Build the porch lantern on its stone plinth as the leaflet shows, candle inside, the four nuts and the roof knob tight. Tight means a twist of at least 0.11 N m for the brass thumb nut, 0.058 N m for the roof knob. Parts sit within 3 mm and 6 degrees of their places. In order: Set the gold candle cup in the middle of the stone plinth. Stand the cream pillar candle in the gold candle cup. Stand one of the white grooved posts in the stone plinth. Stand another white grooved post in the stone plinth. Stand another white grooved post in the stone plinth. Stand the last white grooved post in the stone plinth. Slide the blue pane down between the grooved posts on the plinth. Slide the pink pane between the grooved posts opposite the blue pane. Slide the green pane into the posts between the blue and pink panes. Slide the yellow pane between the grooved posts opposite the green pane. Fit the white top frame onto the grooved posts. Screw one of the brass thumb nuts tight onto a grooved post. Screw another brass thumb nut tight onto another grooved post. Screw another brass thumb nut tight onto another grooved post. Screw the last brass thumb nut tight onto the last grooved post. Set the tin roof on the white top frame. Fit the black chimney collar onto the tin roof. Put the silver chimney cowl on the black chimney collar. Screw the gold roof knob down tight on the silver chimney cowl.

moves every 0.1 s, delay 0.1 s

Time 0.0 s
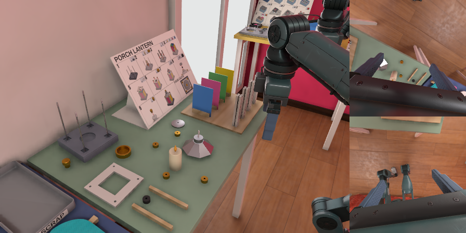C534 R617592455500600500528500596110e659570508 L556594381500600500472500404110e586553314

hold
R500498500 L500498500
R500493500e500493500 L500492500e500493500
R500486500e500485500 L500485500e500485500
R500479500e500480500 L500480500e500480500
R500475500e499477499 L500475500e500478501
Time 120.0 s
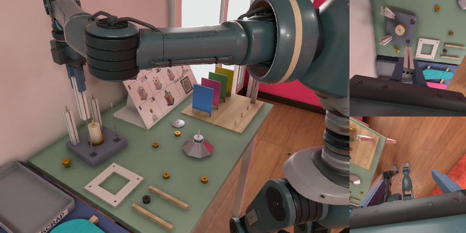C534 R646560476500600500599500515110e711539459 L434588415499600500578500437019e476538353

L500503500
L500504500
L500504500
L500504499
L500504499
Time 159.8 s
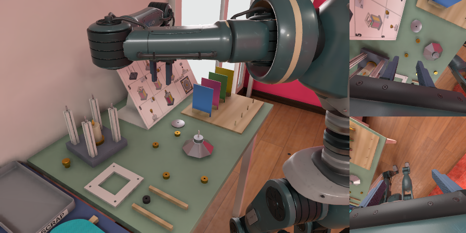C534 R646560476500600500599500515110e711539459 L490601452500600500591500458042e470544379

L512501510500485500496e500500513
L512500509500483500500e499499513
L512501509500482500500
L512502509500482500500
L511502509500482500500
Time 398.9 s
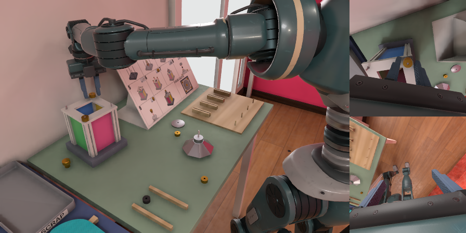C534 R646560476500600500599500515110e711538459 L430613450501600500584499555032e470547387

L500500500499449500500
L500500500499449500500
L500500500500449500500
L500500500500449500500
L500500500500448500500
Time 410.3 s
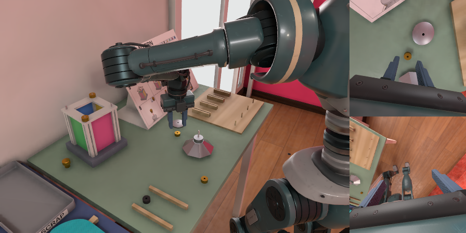C534 R646560476500600500599500515110e711539459 L503645450501600500595499530040e471560389

hold
L500500500
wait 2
L500501500
L500503500500500500503
L500505500
L500506500500500500497
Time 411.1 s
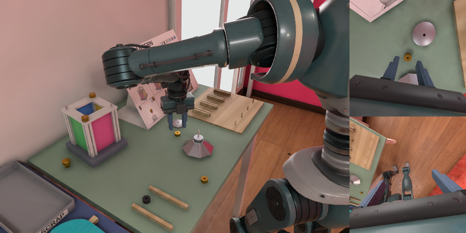C534 R646560476500600500599500515110e711539459 L503647450501600500595499531043e472561389

L500507500
L500506500
L500506500
L500506501
L500506501
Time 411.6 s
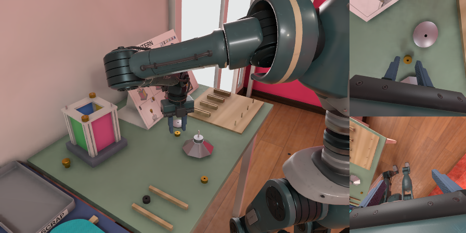C534 R646560476500600500599500515110e711539459 L503651450501600500595499531037e472563390

L499506500500500500497
L499505500
L500505500
L500505500
L500503500
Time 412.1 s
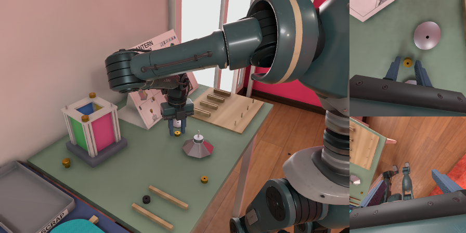C534 R646560476500600500599500515110e711539459 L503654450501600500595499531034e473564391

hold
L500501500500500500477
hold
L500500500
hold
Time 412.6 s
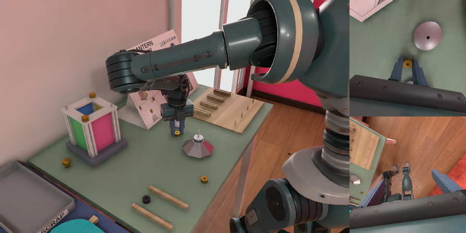C534 R646560476500600500599500515110e711539459 L503655450501600500595499531021e473565391

hold
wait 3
L500496500500499500500
L500492499500498500500
L500489499500497500500
L499486500500495500500
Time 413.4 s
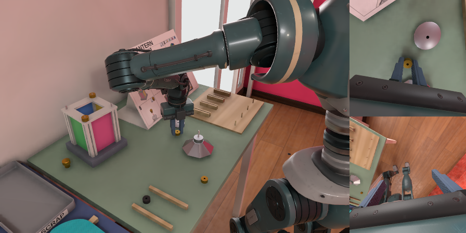C534 R645560476500600500599500515110e711539459 L503653450501600500595499532020e472564390

L498484500500494500500
L498484499500493500500
L497483498500492500500
L496482498500490500500
L494481498499488500500
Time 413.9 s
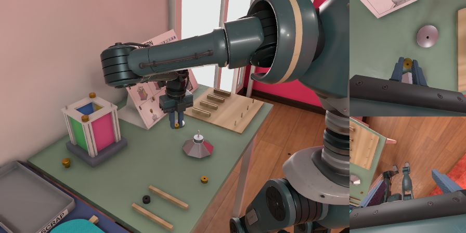C534 R646560476500600500599500515110e711539459 L502644450501600500590499543020e471559388

L494481498499487500500
L493480497500486500500
L493480496500484500500
L492479496500483500500
L490480496500482500500
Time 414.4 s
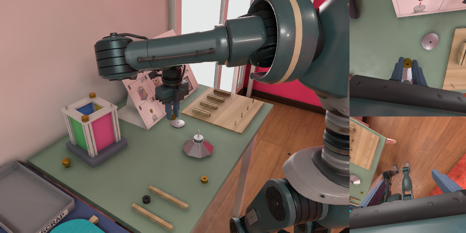C534 R645560476500600500599500515110e711539459 L498633448501600500575499566020e470553383

L490480495500482500500
L490480495499482500500
L490481494499481500500
L489482494500481500500
L488483494500482500500
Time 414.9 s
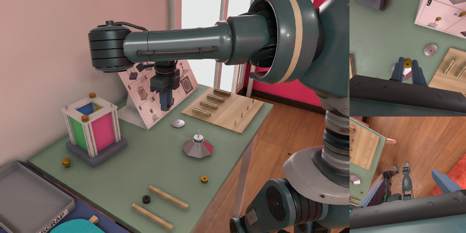C534 R646560476500600500599500515110e711539459 L493622446501600500548500588020e470545377

L489484495500482500500
L489486496500482500500
L489488497500483500500
L488490496500484500500
L488492496500484500500
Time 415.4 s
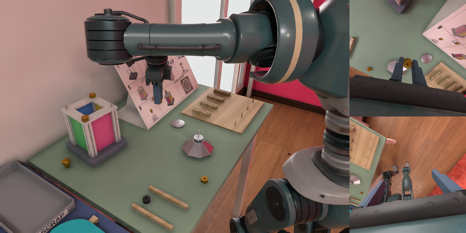C534 R646560476500600500599500515110e711539459 L486614443500600500515500599020e470539372

L487492496500483500500
L487492496500483500500
L487492496500483500500
L486492496499483500500
L485492496499483500500
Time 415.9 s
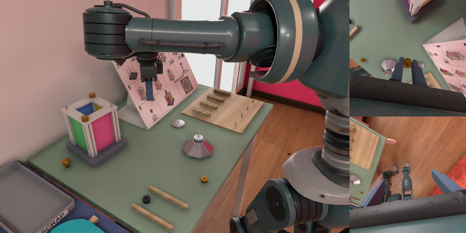C534 R646560476500600500599500515110e711539459 L479609441501600500482500598020e471535368

L485492496500483500500
L485493496500483500500
L485494496500483500500
L485494497500484500500
L484495497500484501500
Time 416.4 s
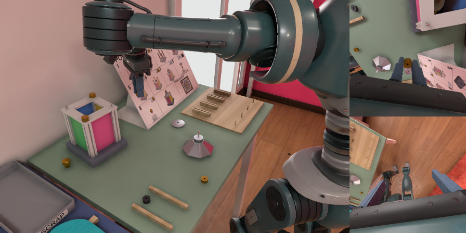C534 R646560476500600500599500515110e711539459 L471605438501600500451500587020e472532365

L485496496500485501500
L486497496500486500500
L487498496500486500500
L488499497500487500500
L489500498500488500500
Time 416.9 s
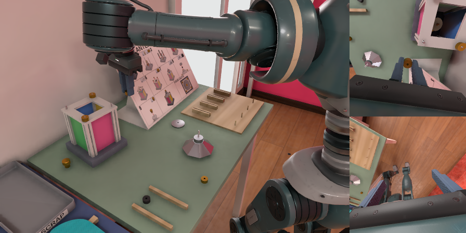C534 R646560476500600500599500515110e711539459 L462603436500600500428500570020e473530364

L489501499500488500500
L490501499500489500500
L490501498500490500500e499505500
L490502498500490500500e499505500
L490502498500490500500
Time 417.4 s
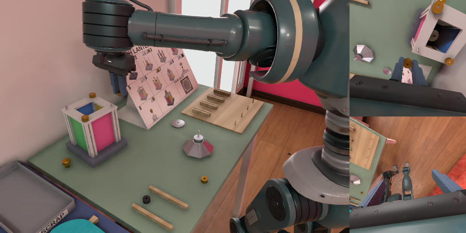C534 R646560476500600500599500515110e711539459 L456603435500600500415500552020e473531364

L490503498499490500500
L491504499500491500500
L491505499500492501500
L492505498500493501500
L494504499500494500500
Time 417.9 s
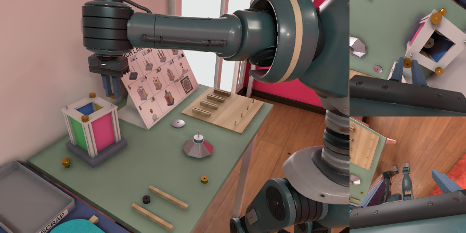C534 R645560476500600500599500515110e711539459 L451605435500600500407500536020e473532365

L496503499500496500500
L498502500500498500500
hold
hold
hold
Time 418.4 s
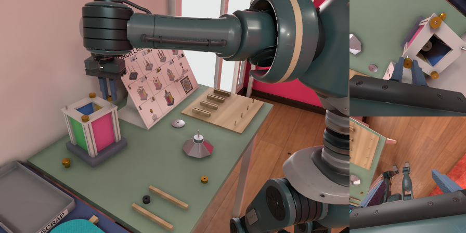C534 R646560476500600500599500515110e711539459 L449607434500600500404500529020e472533365

L500500500
L499501500
L500502499
L500502499
L500502499
L500503500
L500503500
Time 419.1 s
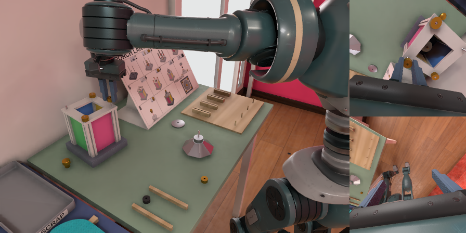C534 R646560476500600500599500515110e711539459 L449608434500600500404500530020e472533365

L499503500
L499502500
L500502500
hold
hold
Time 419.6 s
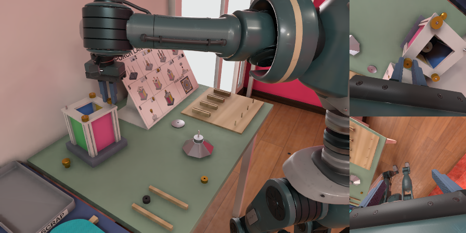C534 R645560476500600500599500515110e711539459 L449609434500600500404500530020e472533366

hold
hold
L501500499
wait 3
L500501500
hold
L500501499
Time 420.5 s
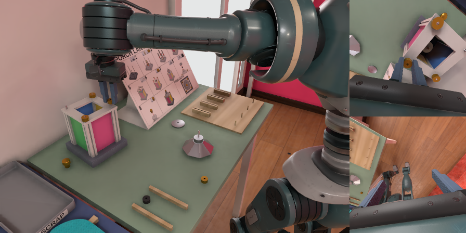C534 R645560476500600500599500515110e711539459 L449609434500600500404500530020e472533365

L500501499
L500501500
L500502500
L500502500
hold
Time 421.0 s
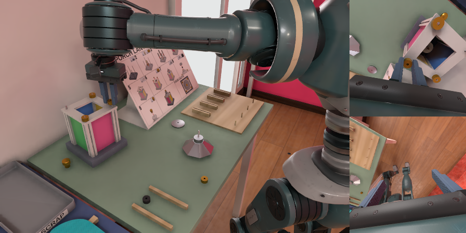C534 R646560476500600500599500515110e711539459 L449610434500600500404500530020e472533366

L500501500
hold
hold
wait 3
L499501500
L499502500
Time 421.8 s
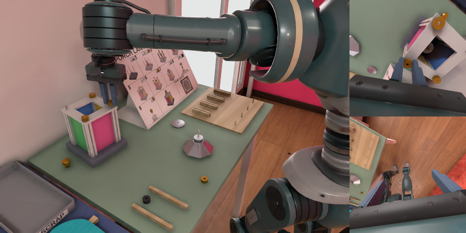C534 R646560476500600500599500515110e711539459 L449611434500600500404500530020e472533366

hold
L499502500
hold
L500502500
hold
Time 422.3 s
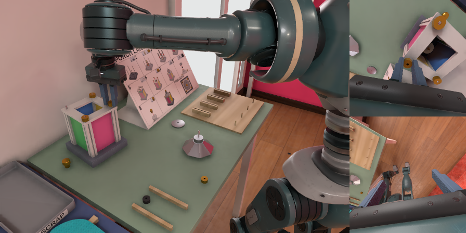C534 R646560476500600500599500515110e711539459 L449611434500600500404500530020e472533366

hold
L499500500
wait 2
L499500500500509500500
L499500500500520500500
L499500500500530500500
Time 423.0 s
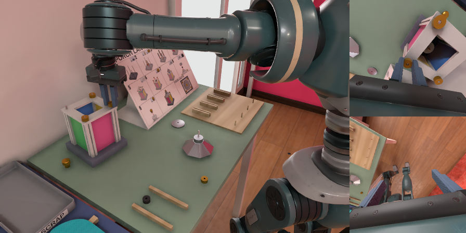C534 R646560476500600500599500515110e711539459 L449612434500600500406500535020e472533366

L499501500500538500500
L499500500500541500500
L499500500500542500500
L500500500500542500500
L500500500500542500500
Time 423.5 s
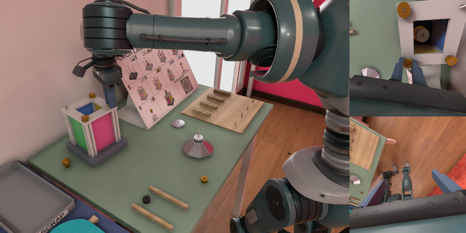C534 R646560476500600500599500515110e711539459 L449612434500600500451500587020e472533366

L500500500500542500500
L500500500500542500500
L500500500500542500500
L501500500500542500500e500503499
L501500500500542500500e500504498
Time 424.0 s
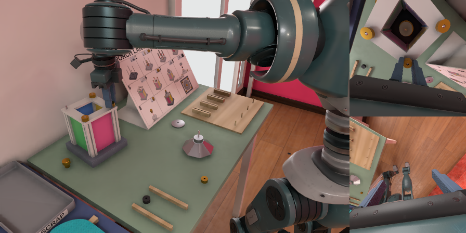C534 R646560476500600500599500515110e711539459 L449612434500600500529500596020e472533367

L501500500500542499500
L501500500500542499500
L501500500500542500500
L501500499500542500500
L501500499500542499500
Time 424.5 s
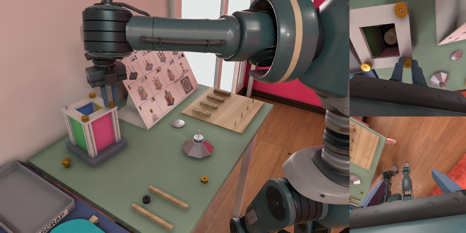C534 R645560476500600500599500515110e711539459 L449612434500600500589500545020e472534366

L501500499500541499500
L501500499500542500500
L500500499500542500500
L500500499500542499500
L500500499500542500500
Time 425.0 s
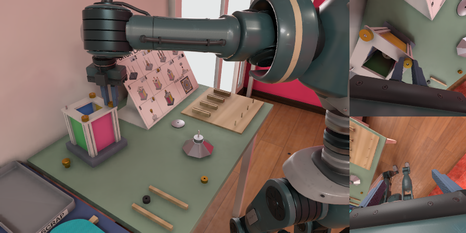C534 R645560476500600500599500515110e711539459 L450612434500600500594500467020e472534366

L500500498500542500500
L500500498500542500500
L500499499500542500500
L499499499500541500500e500504499
L499500499500542500500
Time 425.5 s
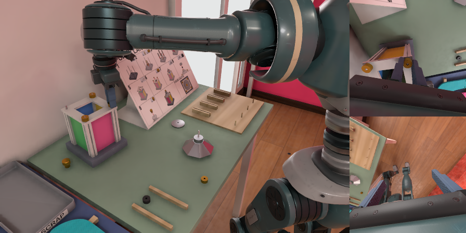C534 R645560476500600500599500515110e711539459 L450612434500600500541500409020e472534366

L499500499500542500500
L499500499500542500500
L499500499500541500500
L499500499500542500500
L499500499500542500500
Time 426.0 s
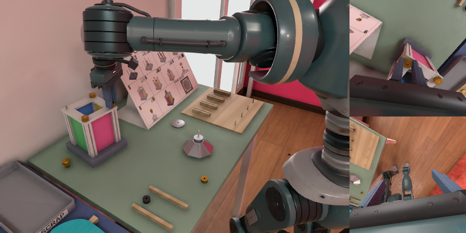C534 R646560476500600500599500515110e711539460 L450612434500600500462500407020e472534366

L499500499500541500500
L499500499500533500500
L499500499500523500500
L499500500500512500500
L499500500500504500500
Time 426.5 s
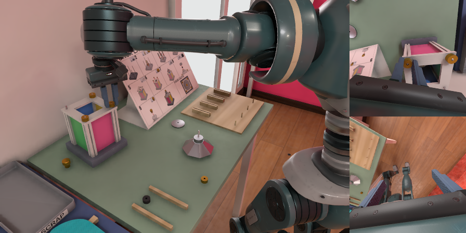C534 R646560476500600500599500515110e711539460 L449612434500600500413500450020e472534366

hold
hold
L500500500500499500514
L500500500500499500512
L500500500
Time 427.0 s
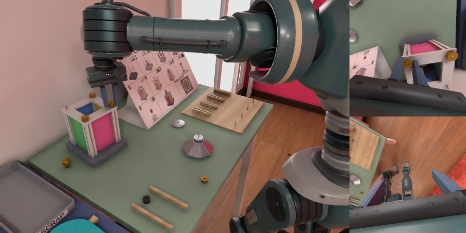C534 R645560476500600500599500515110e711539460 L449612433500600500411500453027e472534366

hold
L500500500500494500500
L500500500500484500500
L500500500500471500500
L500500500500458500500
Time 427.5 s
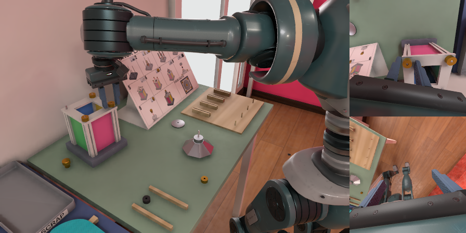C534 R645560476500600500599500515110e711539460 L449612433500600500421500439032e472534366

L500500500500451500500
L500500500500449500500e500502499
L500500500500449500500e500503498
L500500500500450500500
L500500500500449500500
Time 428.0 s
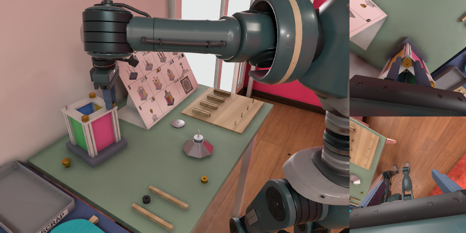C534 R645560476500600500599500515110e711539460 L449612433500600500503500400032e472534366

L500500501500449500500
L500500500500449500500
L500501500500450500500
L500500500500449500500
L500500500500449500500
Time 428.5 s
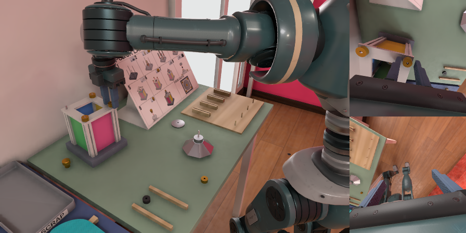C534 R646560476500600500599500515110e711539459 L449612433500600500585500447032e472534366

L500500500500449500500
L500500500500449500500
L500500500500449500500e500503498
L500500500500449500500
L500500501500449500500
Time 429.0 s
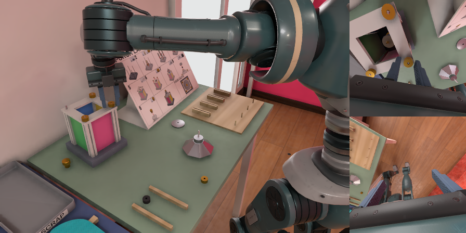C534 R646560476500600500599500515110e711539459 L449612434501600500591499540032e472534366

L500500500499449500500
L500500500499449500500
L500501500500448500500
L500500500500449500500
L500500500500450500500
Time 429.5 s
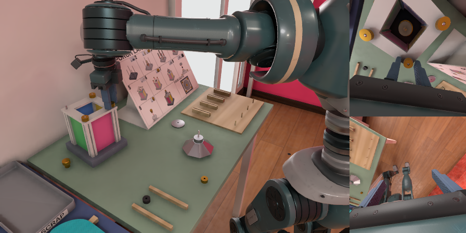C534 R645560476500600500599500515110e711539459 L449613434501600500517500599032e472534366

L500500500500449500500
L500500500500449500500
L500500500499449500500
L500500500499449500500e499503500
L500500500500455500500e500503499
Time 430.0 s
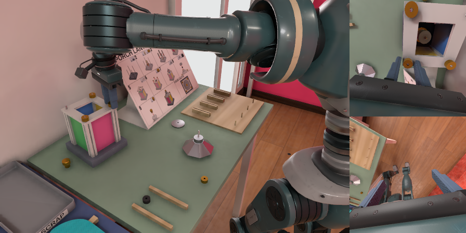C534 R646560476500600500599500515110e711539459 L449612434500600500427500568032e472533367

L500500501500466500500
L501501500499478500500
L500499501500490500500
hold
hold
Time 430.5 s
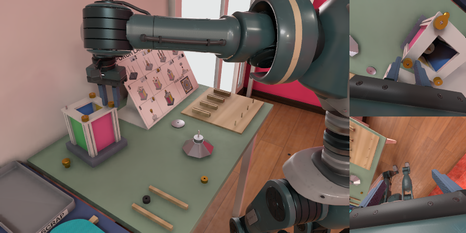C534 R646560476500600500599500515110e711539460 L449612434500600500404500529032e472534367

L500500500500501500480
hold
hold
hold
hold
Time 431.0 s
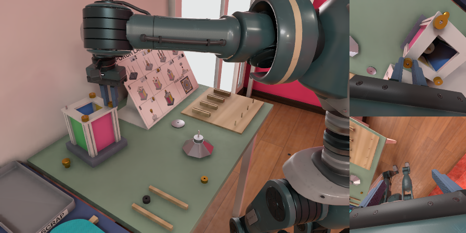C534 R646560476500600500599500515110e711539460 L449612434500600500405500530020e472534367

hold
L500500500500505500500
L500500500500514500500
L500500500500525500500
L500500500500536500500
L500499500501543500500
